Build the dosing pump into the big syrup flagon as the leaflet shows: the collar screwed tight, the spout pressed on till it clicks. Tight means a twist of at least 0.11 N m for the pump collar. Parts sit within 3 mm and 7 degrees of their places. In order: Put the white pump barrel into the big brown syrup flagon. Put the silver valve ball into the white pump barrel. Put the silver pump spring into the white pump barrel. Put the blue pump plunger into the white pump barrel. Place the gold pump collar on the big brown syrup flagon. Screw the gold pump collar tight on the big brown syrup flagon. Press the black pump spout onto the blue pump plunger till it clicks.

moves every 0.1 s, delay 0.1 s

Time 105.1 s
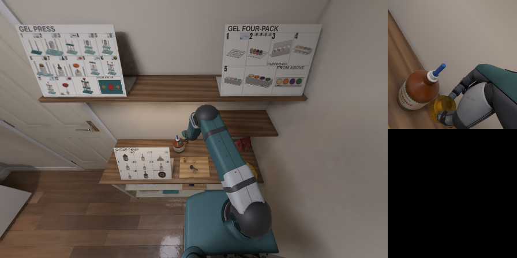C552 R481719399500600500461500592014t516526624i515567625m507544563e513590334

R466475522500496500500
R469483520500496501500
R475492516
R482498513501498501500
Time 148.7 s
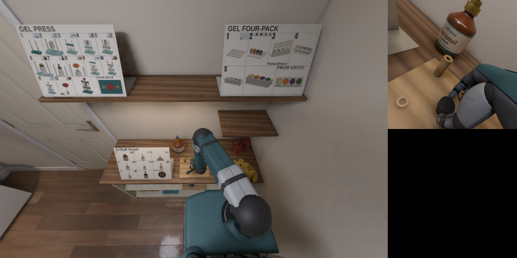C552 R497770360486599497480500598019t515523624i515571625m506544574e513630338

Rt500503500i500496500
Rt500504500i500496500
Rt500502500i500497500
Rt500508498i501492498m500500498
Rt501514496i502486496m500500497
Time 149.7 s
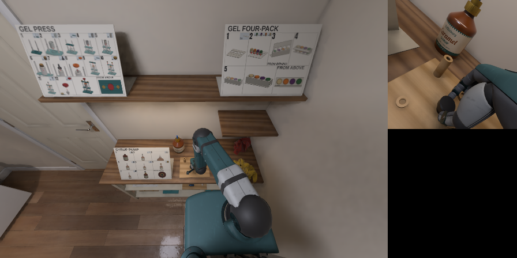C552 R497770360486599497480500598014t515526624i516567625m506544569e513630338

R501497500
R501492500m500500497
R500484501
R498475502
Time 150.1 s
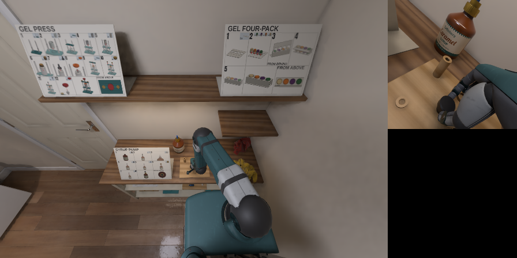C552 R498768360486599497480500598014t515527624i516567625m506544566e513627338

R493467509m500501498
R487462521
R483461530500499500500
R481461534
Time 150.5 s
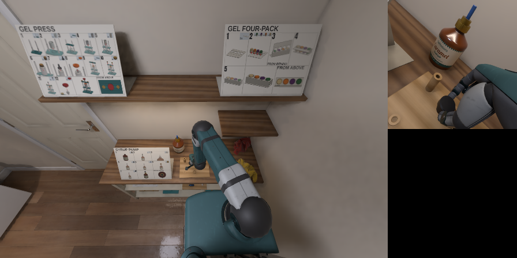C552 R494753367486599497480500598014t515527624i516567625m506545564e512612338

R479462535500498500500
R478464535
R477465534500498500500
R476465534
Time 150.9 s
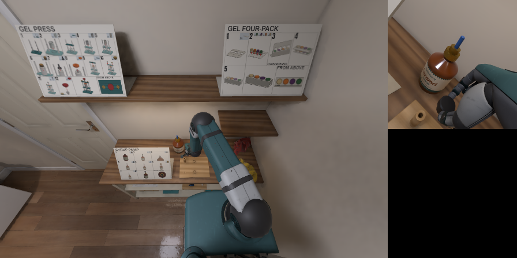C552 R486739380486599497478500597015t515527624i516567625m506545563e511602336

R476464534500499500500
R478464534500499500500
R479466534500499500500
R480470534500499500500
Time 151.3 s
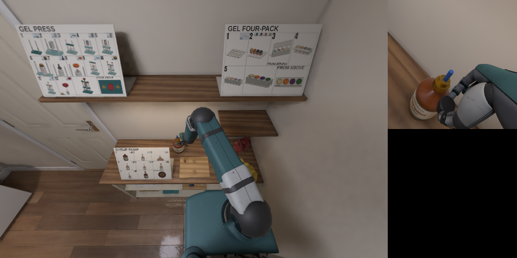C552 R476724395486599497476500597015t515527624i516567625m506545563e511593333

R482477531
R485487525501499500500
R490495516
R495501507
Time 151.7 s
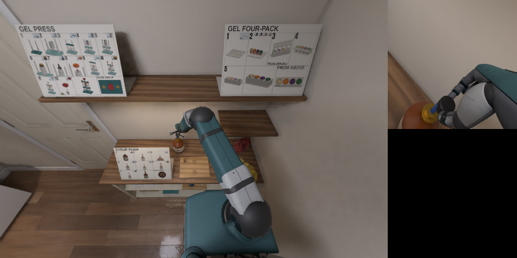C552 R467714408486599497474500597015t515527624i516567625m506545563e510594333

R499505502
R501505500
R501503499
hold
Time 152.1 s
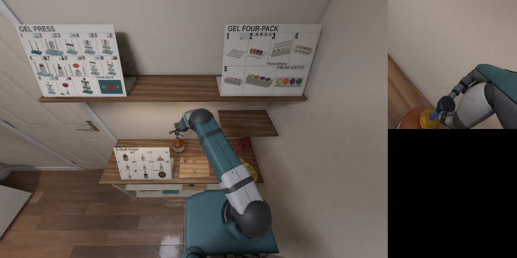C552 R466715410486599497474500597015t515527624i516567625m506545563e509596334

hold
hold
R500501500
R499502500
R499504499
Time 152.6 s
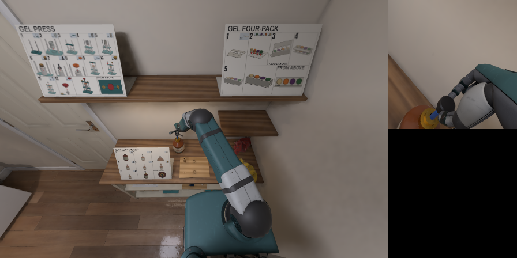C552 R466716409486599497474499597015t515527624i516567625m506545563e509596334

R499505499
R500505499
R500505499
R500505500
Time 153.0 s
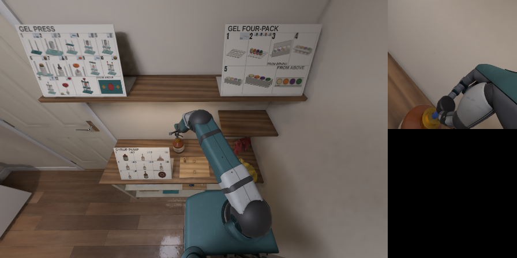C552 R466718409486599497474499597015t515527624i516567625m506545563e509598334

R500504500
R501504500
R501504500
hold
